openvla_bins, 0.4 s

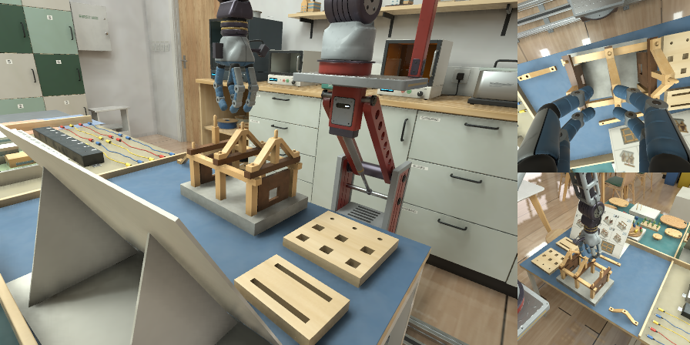R -56 -161 718, -2 93 35, 59 29 -75, 28, tips 18 -22 147, 18 22 147, -18 22 146, -18 -22 147. Base. Camera 356, 3 -93 -36

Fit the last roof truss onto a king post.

111 118 151 127 177 148 55 128 128 128 128 128 128 128 128 128 128 128 128 128 128 128
